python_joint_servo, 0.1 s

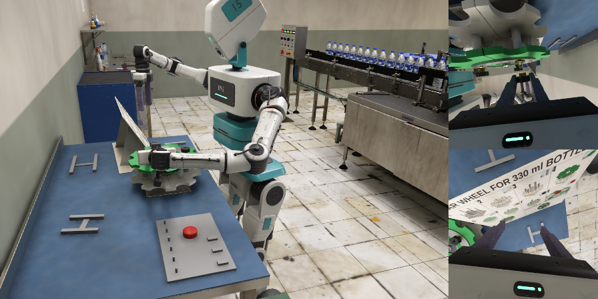R joints 110 78 -85 114 -76 110 79, 360 -380 257, 0 0 -100, -64 -77 0, 98. L joints 58 39 -59 75 138 -75 97, 484 51 189, -22 -94 -26, 97 -23 0, 35. Torso joints 402. Base. Camera 897 1263 699, -48 -79 -37, -86 52 1
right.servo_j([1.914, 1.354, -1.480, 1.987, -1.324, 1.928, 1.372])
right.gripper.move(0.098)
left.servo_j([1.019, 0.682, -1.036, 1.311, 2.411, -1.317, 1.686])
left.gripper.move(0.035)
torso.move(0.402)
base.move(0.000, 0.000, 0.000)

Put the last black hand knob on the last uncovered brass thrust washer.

left.servo_j([1.016, 0.681, -1.036, 1.307, 2.410, -1.319, 1.681])
left.gripper.move(0.000)
